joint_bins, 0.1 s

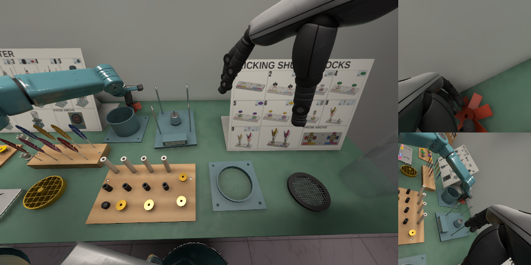R joints 118 27 -51 119 98 -93 38, 396 -35 303, 0 0 -100, 52 85 0, 96, tips 15 -12 123, 21 106 124, 4 106 125. L joints 109 57 -106 82 57 -61 73, 661 441 10, 0 0 -100, -82 -57 0, 14, tips 17 -26 106, 17 -68 107, 6 -43 74. Torso joints 153. Base. Head 12 49. Camera 216 16 420, 64 13 -76, 21 -98 0

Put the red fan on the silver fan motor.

128 128 128 128 128 128 128 255 128 128 128 128 128 128 128 128 128 127 128 128 128 128 128 128 38 128 128 128 128 128 128 128 128 128 128 128 128 128 128 128
